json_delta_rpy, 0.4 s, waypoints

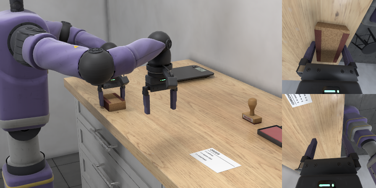R 340 -291 120, -1 0 -100, -100 0 1, 68. L 339 100 20, 0 0 -100, -100 0 0, 68. Camera -178 -1386 559, 37 87 -31, 92 -40 -4

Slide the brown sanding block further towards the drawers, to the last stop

{"right": {"position": {"x": 0.0, "y": -0.1, "z": 0.0}}, "left": {"position": {"x": -0.1, "y": -1.0, "z": 45.0}, "rotation": {"roll": 0.2, "pitch": -0.4, "yaw": 0.0}}}
